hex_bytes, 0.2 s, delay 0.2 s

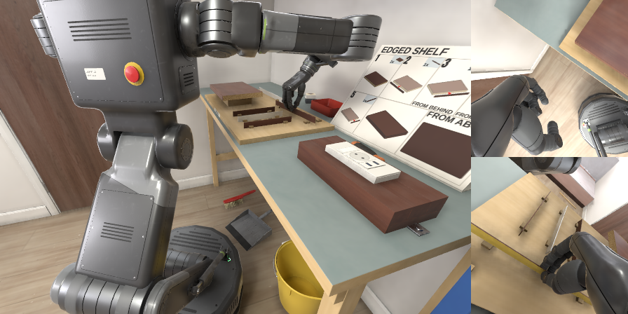R 224 249 840, 0 100 0, -96 0 -29, 0, tips 15 40 124, 23 53 125, 6 53 126, -9 41 59, -21 40 54. L -268 114 1130, -1 77 -64, -1 -64 -77, 18, tips 17 -24 106, 17 -70 108, 7 -43 74, -10 -40 66, -22 -39 60. Base. Camera 1147, -1 49 87, 100 3 0

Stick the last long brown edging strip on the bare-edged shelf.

74C7E56B98A86FB681FFF8008008008008008008008008008008008007FB80C7FE7F97FD7FE800800800D0A800800800800800800800800800800800800800800800800800800
